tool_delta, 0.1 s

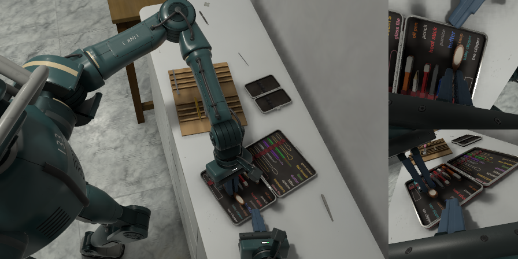R 167 929 322, -4 39 92, 100 -1 5, 0. L 108 927 393, 14 96 -23, -85 0 -52, 5. Base. Camera 1747, 1 85 53, 100 -1 0

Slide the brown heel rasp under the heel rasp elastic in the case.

R495499502500498500501 L492500501500500499495 B500500500
